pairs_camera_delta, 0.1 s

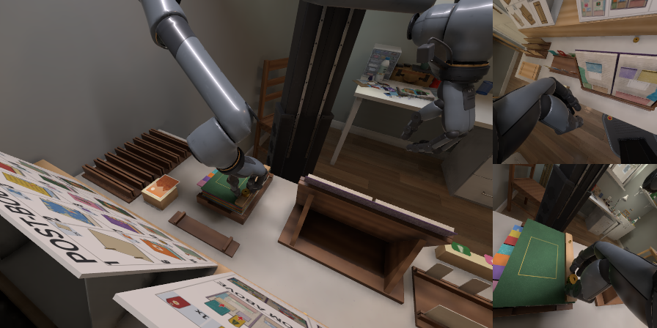R -4 68 594, -7 77 63, 81 -32 48, 26, tips 18 26 123, 25 68 124, 6 68 124, -13 42 57. L 366 -52 487, -19 41 89, -39 -87 32, 10, tips 17 -33 124, 25 -60 124, 6 -61 125, -14 -61 121. Base. Camera 513, 8 -77 -64

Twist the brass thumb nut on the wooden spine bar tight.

R: position x=+0 y=+0 z=+0 rotation rx=+2.6 ry=-21.3 rz=-17.3 grip=+1 thumb thumb_x=-1 thumb_y=-1 thumb_z=+0 index index_x=+0 index_y=+0 index_z=+0 middle middle_x=+0 middle_y=+0 middle_z=+0 ring ring_x=+0 ring_y=-2 ring_z=+6 | L: position x=+0 y=+0 z=+0 rotation rx=+0.1 ry=-0.1 rz=+0.0 grip=+1 thumb thumb_x=+0 thumb_y=+0 thumb_z=+0 index index_x=+0 index_y=+0 index_z=+0 middle middle_x=+0 middle_y=+1 middle_z=-1 ring ring_x=+0 ring_y=+0 ring_z=+0 | base forward=+0 left=+0 turn_left=+0.0
